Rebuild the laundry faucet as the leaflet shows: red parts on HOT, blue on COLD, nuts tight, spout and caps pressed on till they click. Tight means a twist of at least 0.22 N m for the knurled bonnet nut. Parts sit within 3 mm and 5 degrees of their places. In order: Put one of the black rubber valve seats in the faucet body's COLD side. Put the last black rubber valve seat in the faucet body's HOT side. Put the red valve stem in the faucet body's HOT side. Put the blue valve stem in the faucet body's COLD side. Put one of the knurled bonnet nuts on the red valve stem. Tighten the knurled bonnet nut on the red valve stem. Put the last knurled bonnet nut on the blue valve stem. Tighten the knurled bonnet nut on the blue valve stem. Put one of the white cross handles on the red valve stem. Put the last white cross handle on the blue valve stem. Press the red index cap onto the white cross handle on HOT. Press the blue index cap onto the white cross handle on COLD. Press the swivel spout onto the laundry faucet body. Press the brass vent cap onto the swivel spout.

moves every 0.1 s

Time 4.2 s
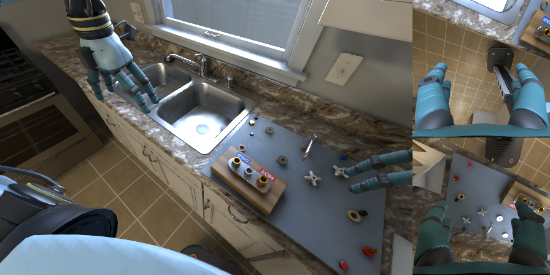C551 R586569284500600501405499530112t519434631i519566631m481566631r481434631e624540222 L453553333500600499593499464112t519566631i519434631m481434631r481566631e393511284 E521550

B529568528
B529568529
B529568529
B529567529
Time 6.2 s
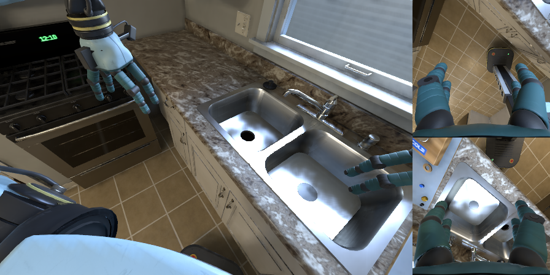C551 R586569283500600501405500530112t519434631i519566631m481566631r481434631e625540221 L453553333500600499593499464112t519566631i519434631m481434631r481566631e394511284 E521550

hold
E492500
E473499
E444498
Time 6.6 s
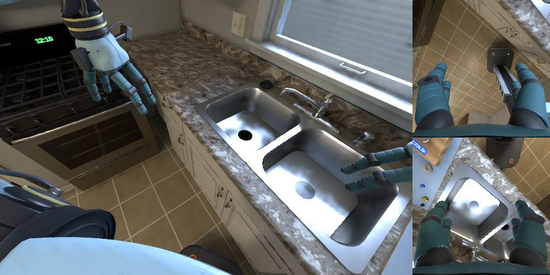C551 R584569287500600501404499527112t519434631i519566631m481566631r481434631e625540226 L450553331500600499595499468112t519566631i519434631m481434631r481566631e391511281 E519550

E412496
E382495
E359494
E345494
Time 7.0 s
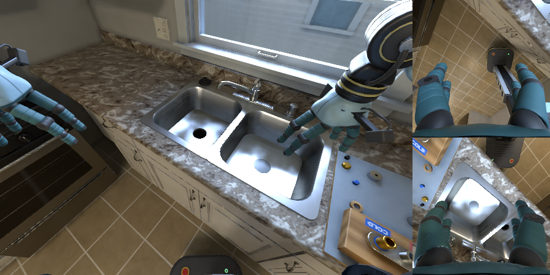C550 R554569318499600501401499483112t519434631i519566631m481566631r481434631e617540280 L413553300501600499599499511112t519566631i519434631m481434631r481566631e382512230 E494549

E340494
E345494
E359494
E381495
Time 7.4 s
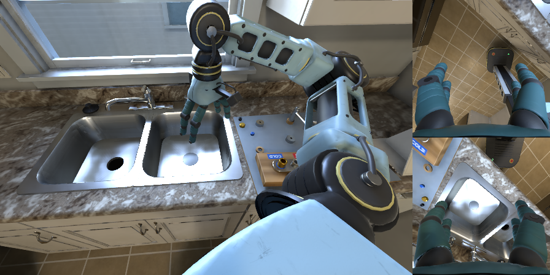C548 R491570333499600500433499426112t519434631i519566631m481566631r481434631e563541342 L391553232501600500571499570112t519566631i519434631m481434631r481566631e410512157 E456548

E410496
E444498
hold
hold
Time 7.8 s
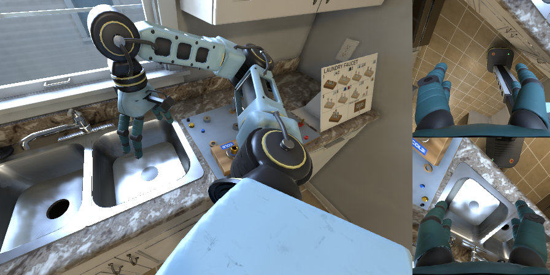C547 R461570325499600500459499409112t519434631i519566631m481566631r481434631e526541356 L397554198501600500546499589112t519566631i519434631m481434631r481566631e438512133 E438547

hold
hold
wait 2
R502505510t500503500i500497500m500497500r500503500
R503512522500499500500t500512500i500488500m500488500r500512500
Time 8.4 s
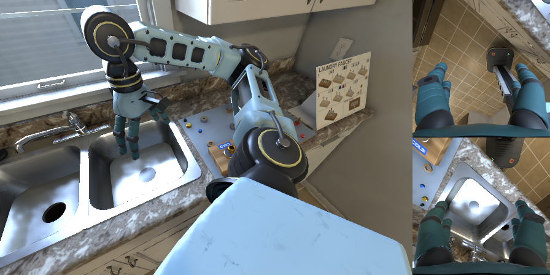C547 R460570325499600500460499408112t519435631i519565631m481565631r481435631e525541357 L397554197501600500545499589112t519566631i519434631m481434631r481566631e439512133 E437547

R504523539t500512500
R505532552500498500500t500511500i500489500m500489500r500511500
R507540564501498500500t500511500i500489500m500490500r500510500
R508545571501498500500t500511500i500489500m500489500r500511500
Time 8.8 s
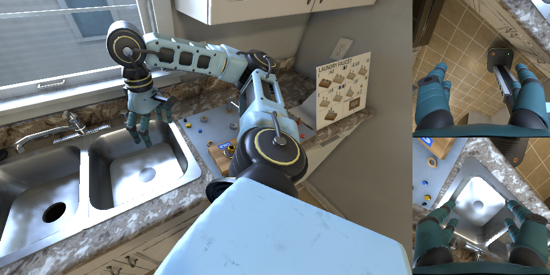C547 R460579339499600499462499408085t519450631i519551632m481552632r481449632e533545356 L397554197501600500545499589112t519566631i519434631m481434631r481566631e439512133 E437547

R508547575501497500500t500511500i500489500m500489500r500511500
R508546578t500511500i500489500m500489500r500510500
R508547579502497501500t500511500i500489500m500489500r500511500
R508547579t500512500i500489500m500489500r500511500
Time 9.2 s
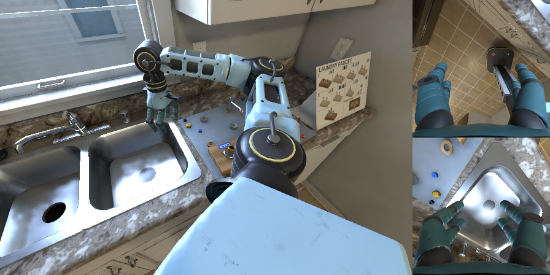C547 R462594363499600498464498407058t519464632i519538632m481539632r481461632e538548355 L397554197501600500545499589112t519566631i519434631m481434631r481566631e439512133 E437547

R508547579502497501500t500512499i500489499m500489499r500511499
R508546578t500508499i500488499m500488499r500512499
R509547579503497500500t500506500i500493500m500489500r500511500
R509547578i500495500m500495500r500505500e467509505
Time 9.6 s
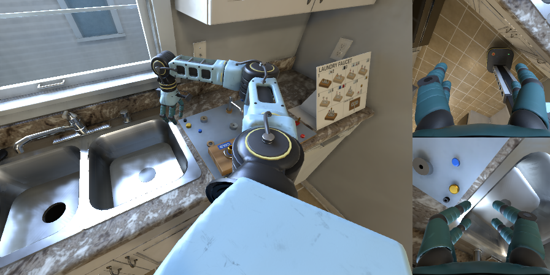C547 R463607385499600497467497406035t519475631i519527631m481527631r481473631e534551356 L397554197501600500545499589112t519566631i519434631m481434631r481566631e439512132 E437547

R508544574503497500500t500500501i500498500m500499500
R505539567t500506499i500490498m500492498r500508498
R504534550t500501500i500497500m500498500r500502500
R502529533
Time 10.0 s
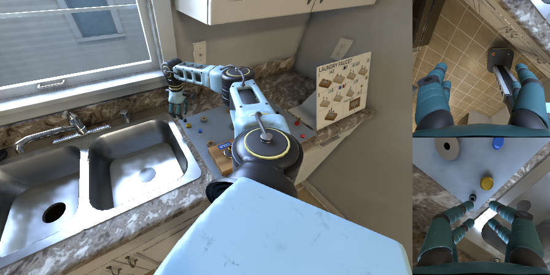C547 R465621407499600498469498405025t519480631i519520630m481521630r481479630e520554356 L397554197501600500545499589112t519566631i519434631m481434631r481566631e439512132 E437547

R502520517
Rt500499500
hold
hold
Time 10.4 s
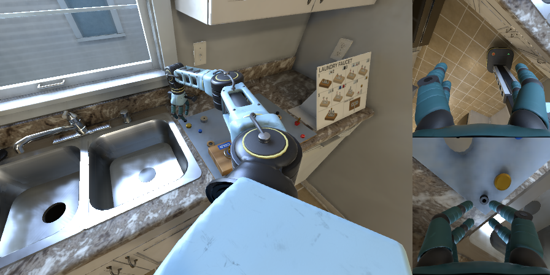C547 R466627414499600499469499405026t519478631i519521631m481521631r481479631e515557356 L397554197501600500545499589112t519566631i519434631m481434631r481566631e440512132 E437547

hold
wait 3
R500499498
R499499498
R499498498
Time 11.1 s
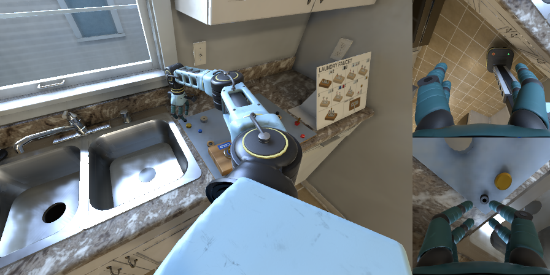C547 R465627414499600500469500405026t519478631i519521631m481521631r481479631e515557356 L397554197501600500545499589112t519566631i519434631m481434631r481566631e439512132 E437547

R499498498
hold
hold
hold
R501501496500499500500
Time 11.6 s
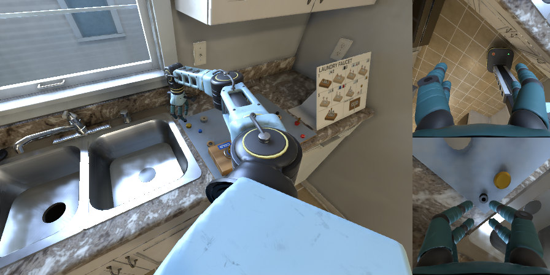C547 R465627414499600500469500405026t519478631i519521631m481521631r481479631e515557356 L397554197501600500545499589112t519566631i519434631m481434631r481566631e440512132 E437547

R502504493
R501509493
R501513495
R501512497
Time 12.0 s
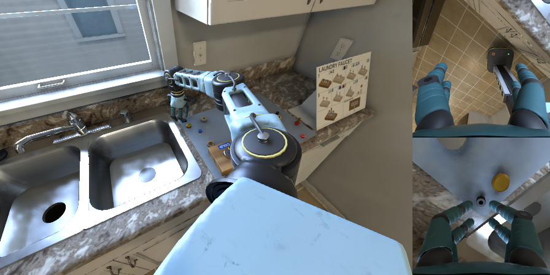C547 R465630412499600500470500405026t519478631i519521631m481521631r481479631e516557356 L397554197501600500545499589112t519566631i519434631m481434631r481566631e439512132 E437547

hold
hold
Rt500506500i500494500m500494500r500506500
Rt500503500i500498500m500498500r500502500
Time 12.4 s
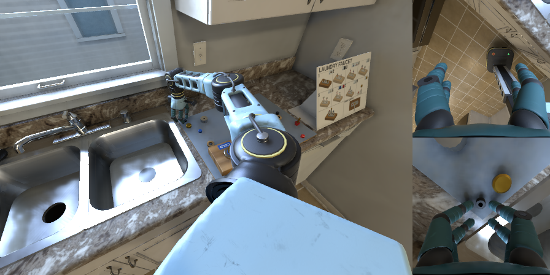C547 R465631412499600500470500405024t519480631i519520631m481520631r481480631e516558356 L397554197501600500545499589112t519566631i519434631m481434631r481566631e440512132 E437547

Rt500505498i500493498m500493498r500508498
Rt500505500i500495500m500495500r500505500
hold
Rt500498501i500502501m500497501r500503501
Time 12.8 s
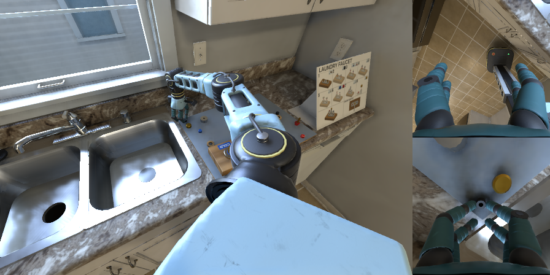C547 R465631412499600500470500405014t519485631i519515631m481514631r481486631e516558356 L397554197501600500545499589112t519566631i519434631m481434631r481566631e440512132 E437547

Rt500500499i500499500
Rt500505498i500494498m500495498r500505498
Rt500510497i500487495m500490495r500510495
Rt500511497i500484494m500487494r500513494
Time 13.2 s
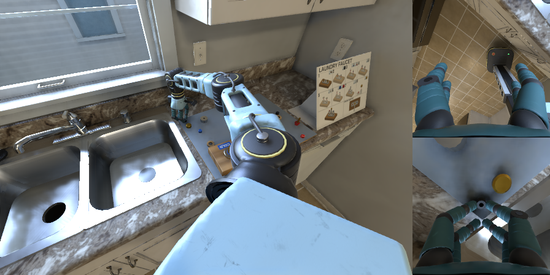C547 R465631412499600500470500405012t519486630i519515631m481509629r481491629e516558356 L397554197501600500545499589112t519566631i519434631m481434631r481566631e440512132 E437547

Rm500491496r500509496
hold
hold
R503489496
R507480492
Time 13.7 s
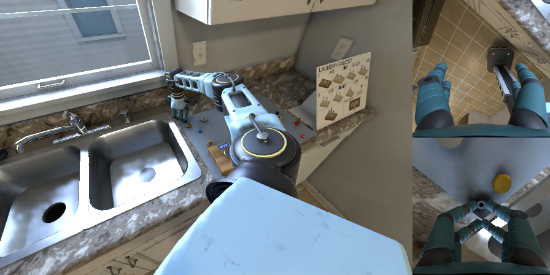C547 R465631412499600500470500405011t519487631i519514631m481506628r481494628e516558356 L397554197501600500545499589112t519566631i519434631m481434631r481566631e440512132 E437547

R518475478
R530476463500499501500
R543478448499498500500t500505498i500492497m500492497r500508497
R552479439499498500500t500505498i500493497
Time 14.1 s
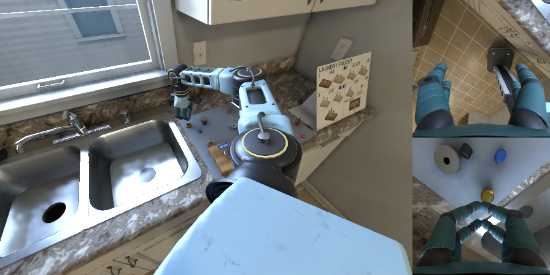C547 R473624403499600501471501404000t519493629i519505628m481506628r481494628e533553356 L397554197501600500545499589112t519566631i519434631m481434631r481566631e440512132 E437547

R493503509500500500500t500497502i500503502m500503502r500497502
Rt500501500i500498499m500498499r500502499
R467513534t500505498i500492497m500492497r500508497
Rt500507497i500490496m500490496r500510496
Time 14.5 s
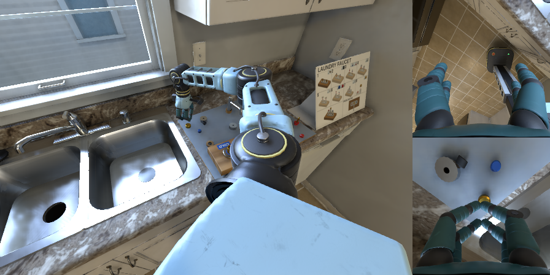C547 R471624405499600501471500404000t519492629i519505629m481506629r481494629e530554356 L397554197501600500545499589112t519566631i519434631m481434631r481566631e439512133 E437547

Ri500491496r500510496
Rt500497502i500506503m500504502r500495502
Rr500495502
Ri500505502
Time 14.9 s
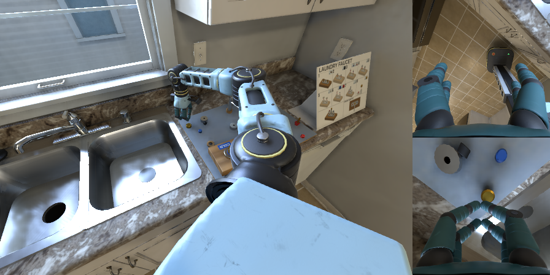C547 R470624406499600501471501404001t519491631i519508630m481508630r481491630e529554356 L397554197501600500545499589112t519566631i519434631m481434631r481566631e439512132 E437547

hold
R499500500
R501498500t500493500i500507500m500508500r500493500
R505493500500496500500t500488500i500512500m500512500r500488500
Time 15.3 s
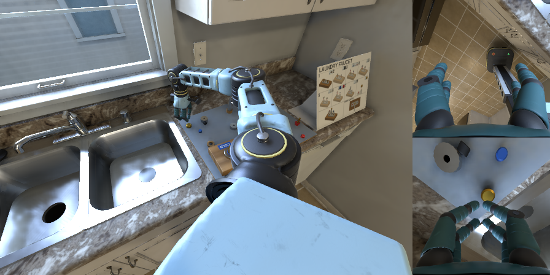C547 R470625406499600501471501404007t519488631i519511631m481511631r481488631e529554356 L397554197501600500545499589112t519566631i519434631m481434631r481566631e440512132 E437547

R509489500500489500500
R511490501500473500500
R512494501500458500500
R514497501500446500500r500499500
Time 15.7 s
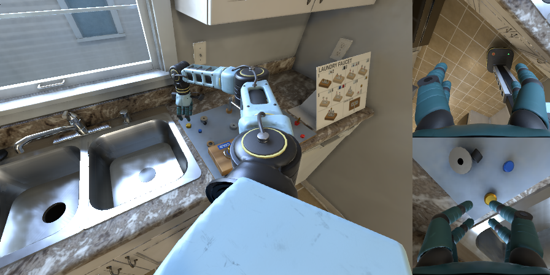C547 R473622406499600501494501400027t519478631i519521631m481521631r481478631e531554356 L397554197501600500545499589112t519566631i519434631m481434631r481566631e439512132 E437547

R516499502500440500500
R518499502500438499500
R519499502501437499500
R520499502501436499500
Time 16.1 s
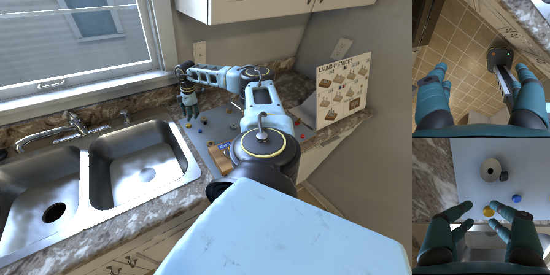C547 R479622406499600500556500417028t519478631i519522631m481521631r481478631e535553355 L397554197501600500545499589112t519566631i519434631m481434631r481566631e439512132 E437547

R520499502500436500500
R520500502500436500500
R520500502500436500500
R519500503501437500500
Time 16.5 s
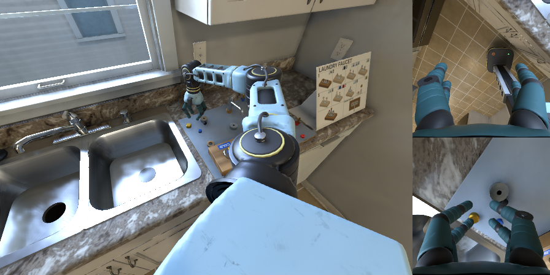C547 R486622407499600500596501472028t519478631i519522631m481521631r481478631e539552355 L397554197501600500545499589112t519566631i519434631m481434631r481566631e439512132 E437547

R518500502500437499500
R516500502500438499500
R514502502500442499500
R512506502500457500500
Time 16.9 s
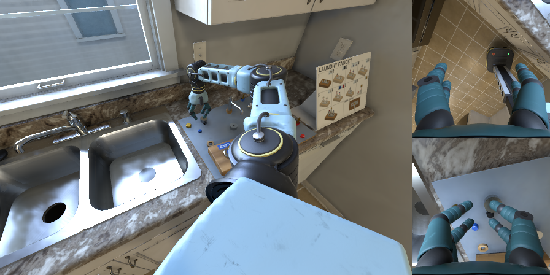C547 R491623409500600500595500531028t519478631i519522631m481521631r481478631e541552354 L397554197501600500545499589112t519566631i519434631m481434631r481566631e439512132 E437547

R511509502500473500500
R508508501
R505505500
hold
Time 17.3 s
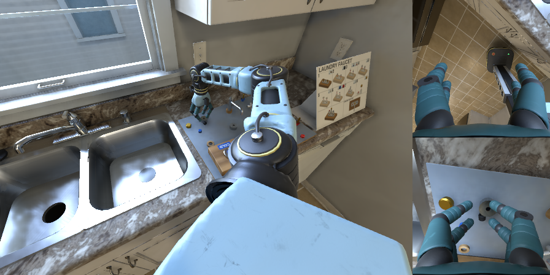C547 R494625410500600500581500558028t519478631i519522631m481521631r481478631e542552354 L397554197501600500545499589112t519566631i519434631m481434631r481566631e439512132 E437547

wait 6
R501499499
hold
hold
R502494498500506500500
R503490497500515500500
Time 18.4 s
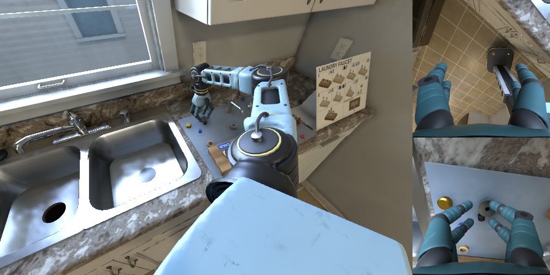C547 R494626410500600500581500558028t519478631i519522631m481521631r481478631e542552354 L397554197501600500545499589112t519566631i519434631m481434631r481566631e439512132 E437547

R503489496500532500500
R504492494500548500500
R504496494500559500500
R505498493500565500500
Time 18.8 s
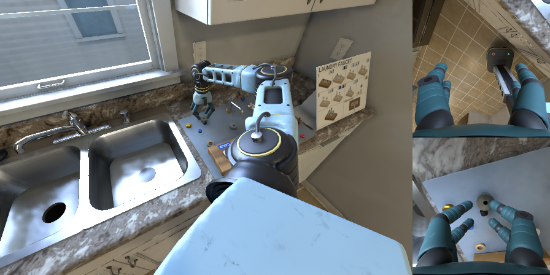C547 R495623408500600500598500518028t519478631i519522631m481521631r481478631e545551353 L397554197501600500545499589112t519566631i519434631m481434631r481566631e439512132 E437547

R505499493500567501500
R505499492500568501500
R505499492500568500500
R505500492500569500500
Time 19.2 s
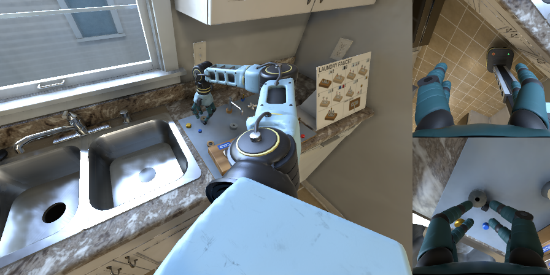C547 R496623406499600500585501448028t519478631i519522631m481521631r481478631e547550352 L397554197501600500545499589112t519566631i519434631m481434631r481566631e439512132 E437547

R505500493500569500500
R505500493500569501500
R505500493499568501500
R506500492499568501500
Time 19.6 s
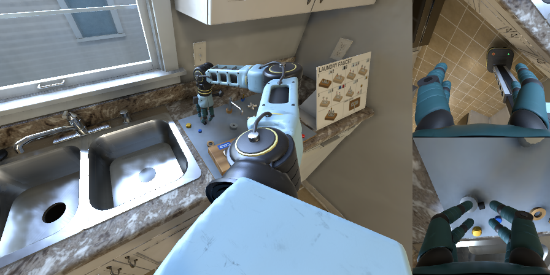C547 R496623404499600501527501404028t519478631i519522631m481521631r481478631e549549351 L397554197501600500545499589112t519566631i519434631m481434631r481566631e439512132 E437547

R506500492499569500500
R505500492500569500500
R504501493500568500500
R503502494500564500500
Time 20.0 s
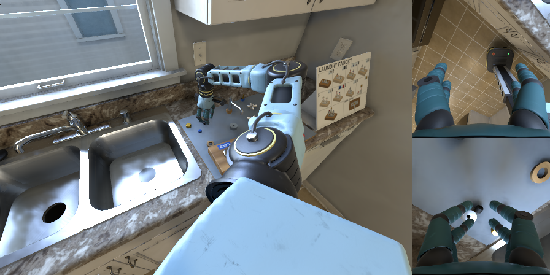C547 R497623403499600501455501411028t519478631i519522631m481521631r481478631e551547350 L397554197501600500545499589112t519566631i519434631m481434631r481566631e439512132 E437547

R503506495500551501500
R503510495499535501500
R503509496
R502505497500509500500
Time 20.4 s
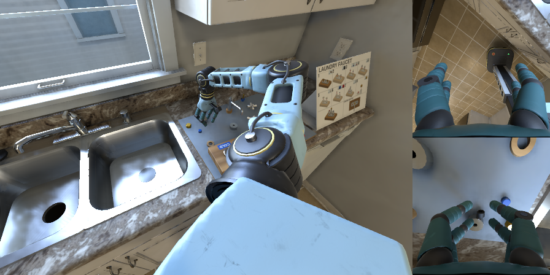C547 R498626403499600501421500439028t519478631i519522631m481521631r481478631e552547350 L397554197501600500545499589112t519566631i519434631m481434631r481566631e439512132 E437547

hold
hold
R501499499500500500500
hold
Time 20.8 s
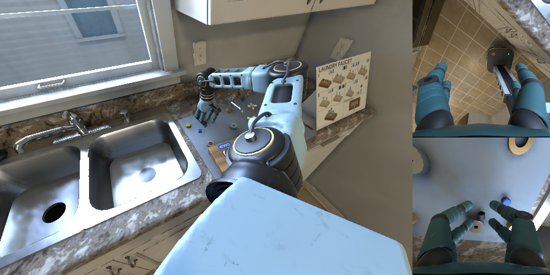C547 R498626402499600501418500443028t519478631i519522631m481521631r481478631e552547350 L397554197501600500545499589112t519566631i519434631m481434631r481566631e439512132 E437547

hold
hold
R501504498
R502509497500499500500
R503514498
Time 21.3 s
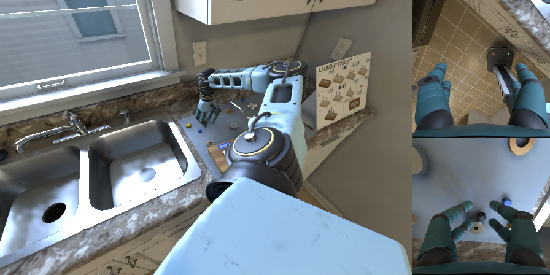C547 R499628402499600501418500442028t519478631i519522631m481521631r481478631e552547350 L397554197501600500545499589112t519566631i519434631m481434631r481566631e439512132 E437547

R502516498
R502512499
R501507499
hold
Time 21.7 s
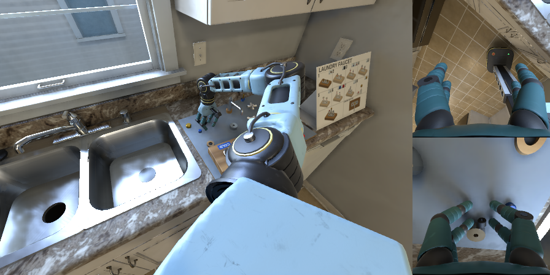C547 R499632402499600501419500442028t519478631i519522631m481521631r481478631e551548351 L397554197501600500545499589112t519566631i519434631m481434631r481566631e439512132 E437547

Rt500506500i500494500m500495500r500506500
Rt500504500i500498500m500498500r500502500
R501501499t500505498i500493498m500493498r500507498
Rt500508497i500487496m500488496r500512496
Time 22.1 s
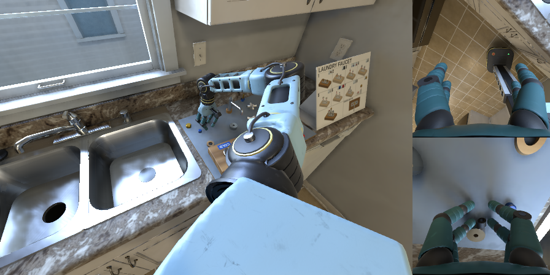C547 R499632402499600501419500442020t519482631i519519631m481518630r481482631e551548351 L397554197501600500545499589112t519566631i519434631m481434631r481566631e439512133 E437547

Rt500508498i500486496m500487496r500513496
Rt500506499i500490497
hold
hold
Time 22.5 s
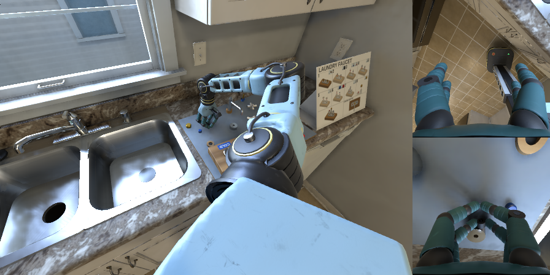C547 R499632402499600501419500442000t519490629i519506627m481514629r481486630e551548351 L397554197501600500545499589112t519566631i519434631m481434631r481566631e439512132 E437547

hold
hold
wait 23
R501488499
R501478500500498500500
